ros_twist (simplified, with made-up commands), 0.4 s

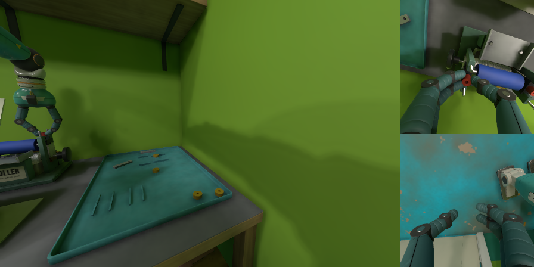R -83 -337 347, 0 0 -100, 34 94 0, 33, tips 0 -26 146, 12 24 147, -12 24 147. L 95 796 963, -1 12 -99, -100 6 2, 10, tips 0 14 146, 12 -11 146, -12 -14 146. Base. Head 46 11. Camera 170 67 1047, 68 70 -19, 72 -70 0

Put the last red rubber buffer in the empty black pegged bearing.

right_twist: {linear: {x: 0.000, y: 0.000, z: 0.000}, angular: {x: 0.00, y: 0.00, z: 0.00}}
right_gripper: {position: 0.033}
right_thumb: {thumb_x: 0.000, thumb_y: 0.000, thumb_z: 0.000}
right_index: {index_x: 0.000, index_y: 0.000, index_z: 0.000}
right_middle: {middle_x: 0.000, middle_y: 0.000, middle_z: 0.000}
left_twist: {linear: {x: -0.004, y: -0.003, z: -0.020}, angular: {x: 0.00, y: 0.00, z: 0.00}}
left_gripper: {position: 0.000}
left_thumb: {thumb_x: 0.000, thumb_y: 0.000, thumb_z: 0.000}
left_index: {index_x: 0.000, index_y: 0.000, index_z: 0.000}
left_middle: {middle_x: 0.000, middle_y: 0.000, middle_z: 0.000}
cmd_vel: {linear: {x: 0.000, y: 0.000}, angular: {z: 0.000}}
head: {pan: 0.00, tilt: 0.00}
